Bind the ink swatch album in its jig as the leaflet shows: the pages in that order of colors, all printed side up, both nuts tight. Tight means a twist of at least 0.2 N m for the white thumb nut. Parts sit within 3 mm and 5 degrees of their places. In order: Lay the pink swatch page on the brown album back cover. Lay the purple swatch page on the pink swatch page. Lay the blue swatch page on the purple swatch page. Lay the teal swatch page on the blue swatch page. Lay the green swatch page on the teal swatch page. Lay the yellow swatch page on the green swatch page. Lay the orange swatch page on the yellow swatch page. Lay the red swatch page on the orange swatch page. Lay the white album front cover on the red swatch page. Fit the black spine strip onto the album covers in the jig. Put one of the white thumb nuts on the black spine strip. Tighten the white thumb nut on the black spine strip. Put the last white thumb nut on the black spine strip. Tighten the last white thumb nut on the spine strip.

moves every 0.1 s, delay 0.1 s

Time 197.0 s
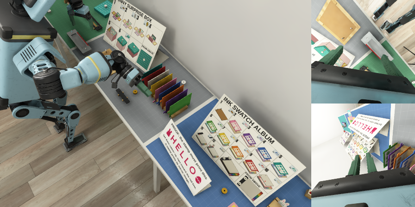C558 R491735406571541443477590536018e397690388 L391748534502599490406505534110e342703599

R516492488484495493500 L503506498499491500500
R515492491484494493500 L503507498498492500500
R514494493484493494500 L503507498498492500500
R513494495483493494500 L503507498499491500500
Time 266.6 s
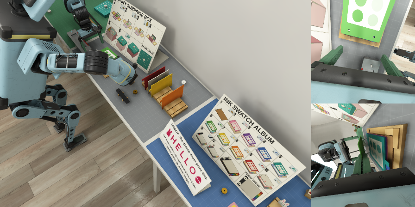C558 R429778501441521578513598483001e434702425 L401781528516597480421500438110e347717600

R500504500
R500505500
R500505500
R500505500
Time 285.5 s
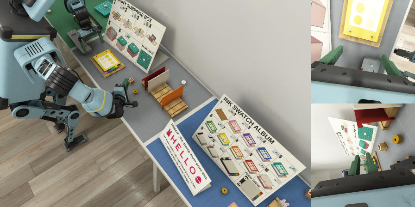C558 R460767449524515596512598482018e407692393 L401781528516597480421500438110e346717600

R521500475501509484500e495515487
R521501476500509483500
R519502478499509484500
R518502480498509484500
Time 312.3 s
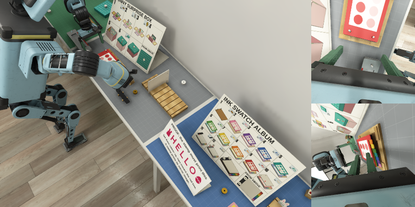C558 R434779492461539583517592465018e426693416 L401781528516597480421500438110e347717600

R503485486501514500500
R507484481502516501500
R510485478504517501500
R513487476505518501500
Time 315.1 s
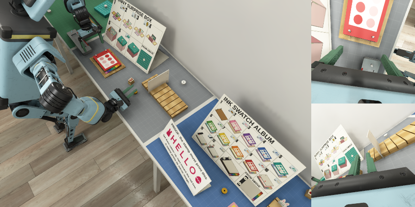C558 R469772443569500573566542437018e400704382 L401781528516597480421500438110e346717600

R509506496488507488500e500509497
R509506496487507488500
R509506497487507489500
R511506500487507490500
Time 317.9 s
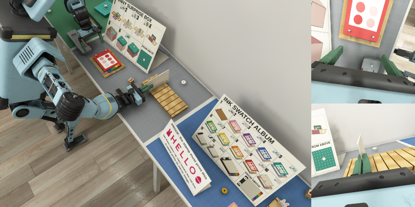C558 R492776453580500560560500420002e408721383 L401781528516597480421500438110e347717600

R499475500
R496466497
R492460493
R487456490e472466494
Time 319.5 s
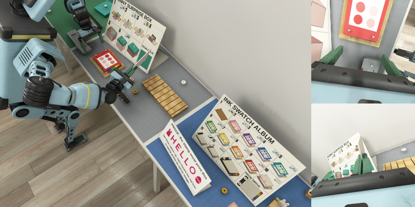C558 R471742455555501583577538449002e387693381 L401781528516597480421500438110e347718600

R486502512507489512500
R486502512506488512500
R486503512506488512500
R486503512505488513500
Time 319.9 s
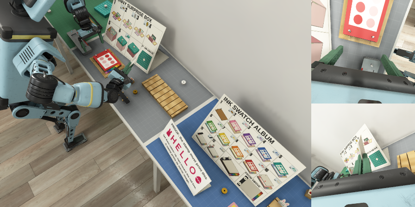C558 R465743461540501592576556467002e391691384 L401781528516597480421500438110e347717600

R486503512505488513500
R486504512504488512500
R486504512503488512500
R485504511503488513500
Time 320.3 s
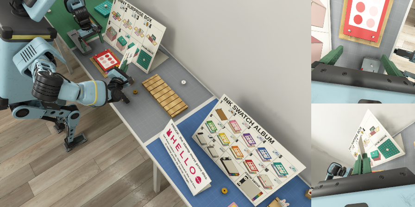C558 R459744466523500597568572484002e395691386 L401781528516597480421500438110e347717600

R485504511502488513500
R486505512501488513500
R487505513501488513500
R486506513500488513500
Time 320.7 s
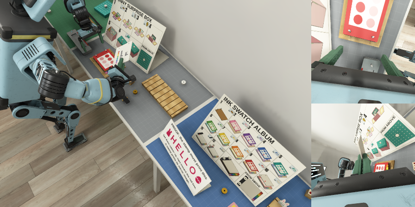C558 R452746471505501600554584497002e400692389 L401781528516597480421500438110e347717600

R486507512499488513500e513506504
R486507512497488513500
R486507512497487512500
R486509513496487512500
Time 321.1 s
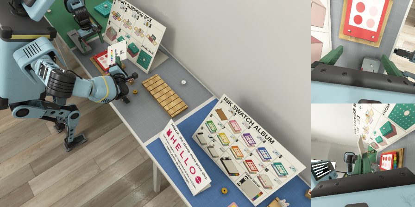C558 R446749476487502599537593503002e406694391 L401781528516597480421500438110e346717600

R486510514495488512500
R486510514494488511500
R486511514493488510500
R486512515492488509500e517502517
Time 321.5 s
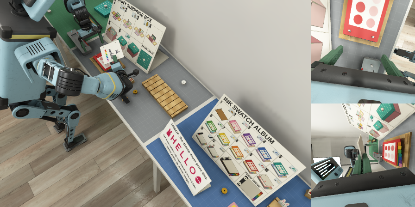C558 R440753482468506595520598501002e413697395 L401781528516597480421500438110e347717600

R485514516491487509500e521497527
R484518519491486507500e524492538
R483522522491487504500e525495541
R484527524492489501500
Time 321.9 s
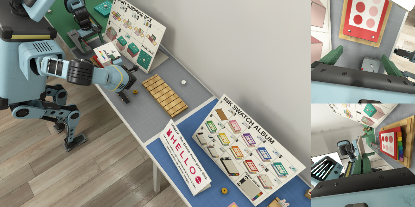C558 R434760490449513585509599490002e422696407 L401781528516597480421500438110e347717600

R487530524494492498500
R491529520496496498500
R496524515498499498500
R499517509499500499500
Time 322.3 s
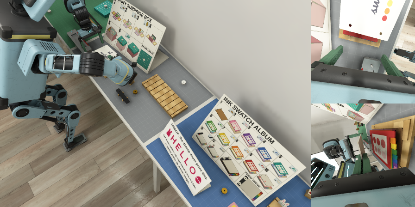C558 R429772499441520578512598484002e431699420 L401781528516597480421500438110e347717600

R500510504
hold
R500501500
hold
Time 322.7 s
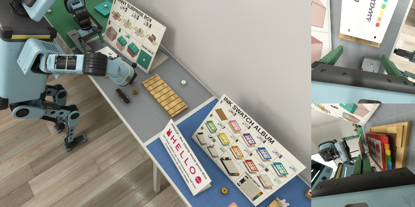C558 R429776501441521578513598483002e433702423 L401781528516597480421500438110e347717600

hold
R502502500
R503503500
R502504501
R500504501
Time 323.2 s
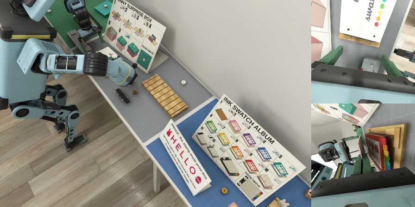C558 R429777501441521578513598483002e433703423 L401781528516597480421500438110e347717600

R500504500
R500504499
R500504500
R500504500
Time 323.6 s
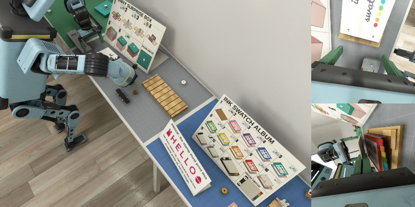C558 R429779501441521578512598483002e434704424 L401781528516597480421500438110e346717600

R500503500
R500503500
hold
hold
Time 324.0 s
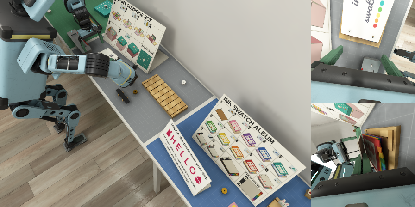C558 R429780501441521578512598483002e435705424 L401781528516597480421500438110e347717600

hold
R500500500500500500526
hold
hold
hold
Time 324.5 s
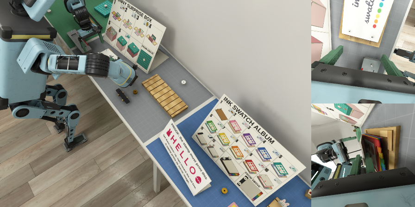C558 R429780501441521578512598483020e435705424 L401781528516597480421500438110e347717600

hold
hold
R501500499499501499500
R502500497497503498500
R503500494495504497500
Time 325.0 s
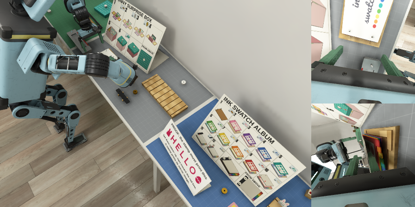C558 R430780501442522578513597482028e434705424 L401781528516597480421500438110e347717600

R504500491494505496500e492481499
R506500488493507495500
R508500486492507495500
R508499486493505496500
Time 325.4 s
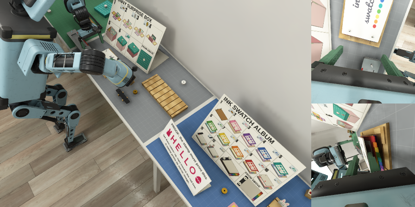C558 R432780497451533581517594472028e431698422 L401781528516597480421500438110e347717600

R506500489496503498500
R504501494498501499500
R502501497
hold
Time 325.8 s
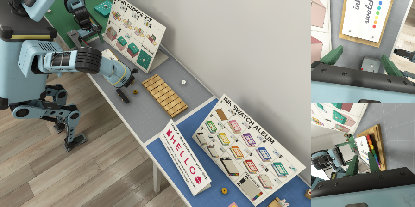C558 R434780493455539580519592466028e428694421 L401781528516597480421500438110e346717600

hold
hold
L497498503500500500460
L494495506500499500460
L488491512500497500460
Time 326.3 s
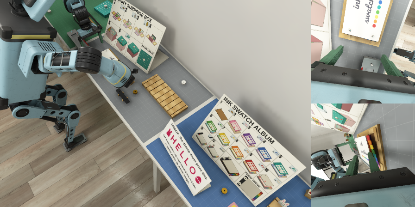C558 R434780492455539580519592466028e428693421 L400780529516597480422500438102e346717601

L481488519501495501460
L474487526501491502466
L469488531500487503500
L467491534500484504500
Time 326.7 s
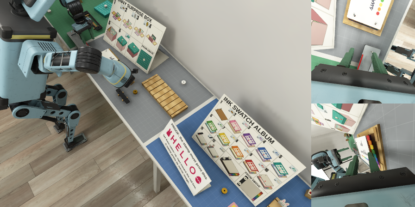C558 R434780492455539580519592466028e428693421 L391775537516597482429499430046e339713608

L466492534501483504500e464488523
L466494533501483504500
L467496533501483504500
L468498533501483504500
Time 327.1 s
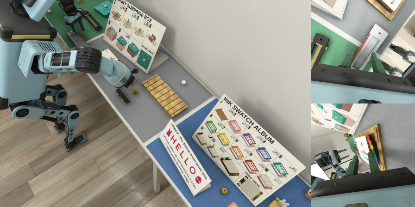C558 R434780492455539580519592466028e428693421 L377772552515598487448496415046e323709618

L468498533501483504500e460496516
L468499532501482504500
L468500532501482504500
L468501532501483504500
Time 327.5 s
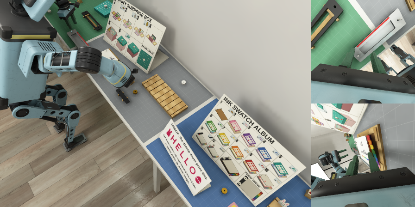C558 R434780492455539580519592466028e428693421 L363772566513599491473495404046e305708626

L467501534501483504500e454503508
L467501533501483504500
L467502533501483504500
L466503534501483504500
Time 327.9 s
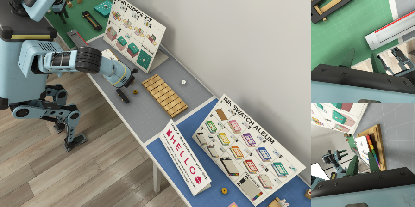C558 R434780492455539580519592466028e428693421 L349772580509599495498495400046e285711630

L466504535501483504500
L465505536501483504500
L465506536501484504500
L465507536501485504500
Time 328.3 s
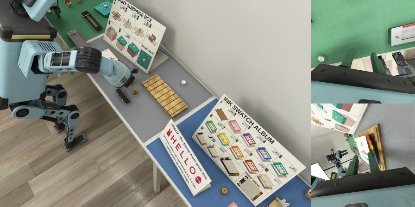C558 R434780492455539580519592466028e428693421 L334774595505600498523497403046e264718629

L466508537501486503500
L466509537501488503500
L466509536501490503500
L467511536501493502500
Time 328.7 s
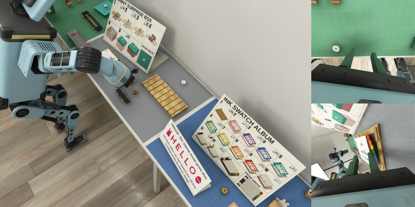C558 R434780492455539580519592466028e428693421 L319778611501600499542499409046e244727623

L470513534501496501500
L474513529
Re500500500 L479512524e484512487
L487509517
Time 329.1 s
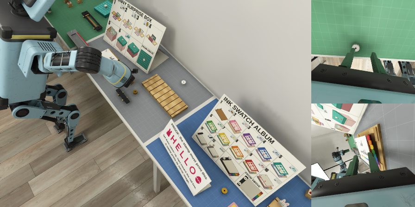C558 R434780492455539580519592466028e428693421 L307783624500600500547500412046e231733615

L493506510
L497503504
hold
hold
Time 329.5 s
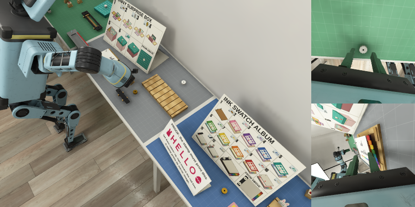C558 R434780492455539580519592466028e428693421 L304785628500600500547500412046e229736613

L500500500
R500499500500501500518
R501499500500502500500
R502499500500503499500
R505499499499505498500
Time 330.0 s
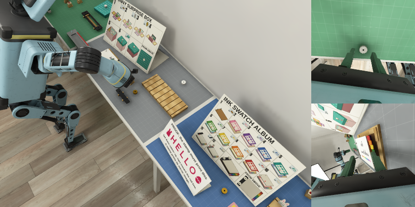C558 R434780493457539581518592465046e428693420 L304785628500600500547500412046e229736613

R509498499497508497500
R512497498496511496500
R514497496495513496500
R516497495494514495500
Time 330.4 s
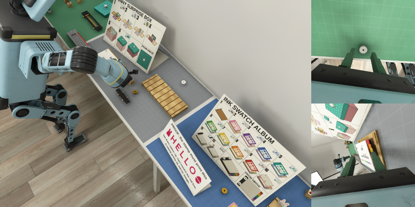C558 R438779492470545584518589459046e425690418 L304785628500600500547500412046e229736613

R517498494492515494500
R517498493491515494500
R517497493491515495500
R518498491491515495500
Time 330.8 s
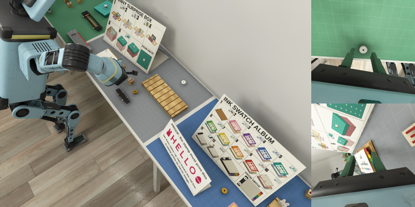C558 R446778489492556582514582445046e419684415 L304785628500600500547500412046e229736613

R518499490491514495500
R518499488491514496500
R518498488491515496500
R517499486491515497500
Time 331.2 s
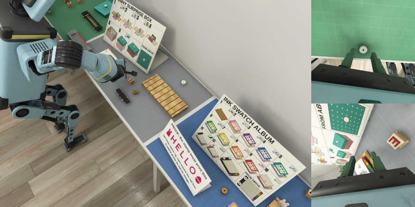C558 R453777484513566574506574433046e414679414 L304785628500600500547500412046e229736613

R516499485491515498500
R515500484491515499500
R514500483490515499500
R513500482490515500500
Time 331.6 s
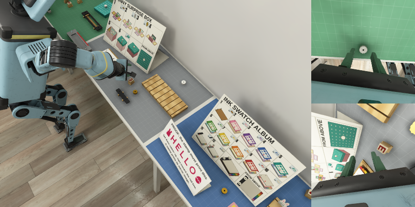C558 R460777478530575559492564423046e409676412 L304785628500600500547500412046e229736613

R511501481491515502500
R509502480491515503500
R508502480491515504500
R505502483493512504500e498488519
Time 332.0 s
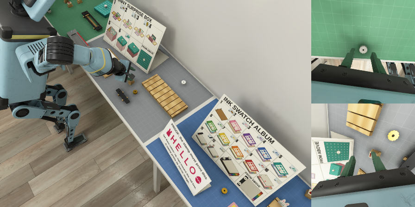C558 R465778469539583540472552419046e407673414 L304785628500600500547500412046e229736613

R502502486495509504500e499495507
R500502487495508504500
R499503485495509505500e499504490
R497504482494511508500e499510481
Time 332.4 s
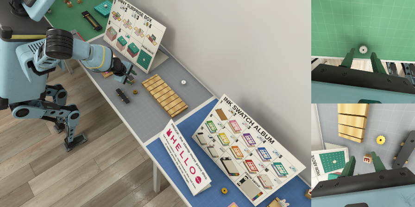C558 R465779463539588527458543420046e407669419 L304785628500600500547500412046e229736613

R494505480494513510500e499513478
R492505480493513511500e500513480
R489506480494512512500e501514481
R486505481495511513500e501512484
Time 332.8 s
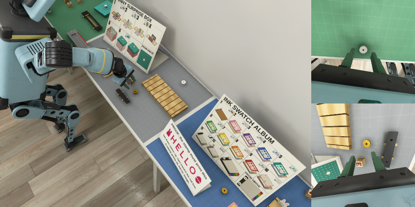C558 R463781455529595513438528427046e406674410 L304785628500600500547500412046e229736613

R483506481495510513500
R483506483495509513500
R483506486496508513500
R485504489497506511500
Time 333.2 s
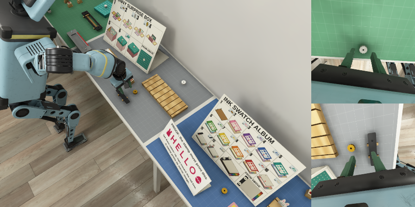C558 R455783447511599503424510436046e406678406 L304785628500600500547500412046e229736613

R489503492498504508500 L500500500
R493502495499502505500
R496501497499501503500
R498500499
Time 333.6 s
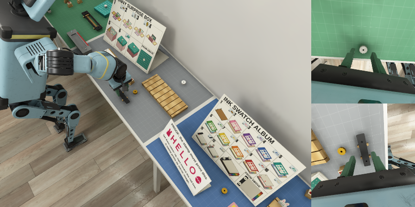C558 R451784444500600501420501440046e407679405 L304785628500600500547500412046e229736613

hold
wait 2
R500502499
R500505499
R500510499
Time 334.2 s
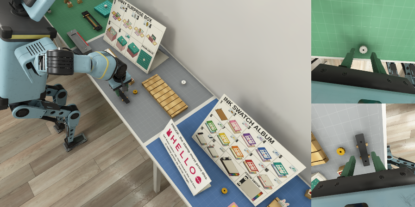C558 R451784444500600500420500440046e407679405 L304785628500600500547500412046e229736613

R500512500
R500513500
R499513500
R500510500
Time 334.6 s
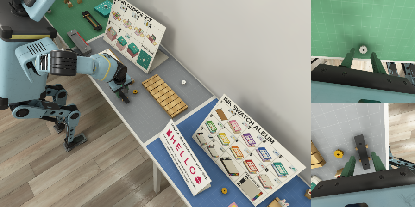C558 R451789444500600500420500440046e410681406 L304785628500600500547500412046e229736613

R500507500
hold
hold
hold
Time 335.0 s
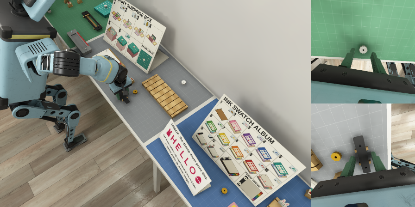C558 R451793444500600500420500440046e412683406 L304785628500600500547500412046e229736613

R500500500500500500494
hold
R500500500500500500494
R500500500500500500494
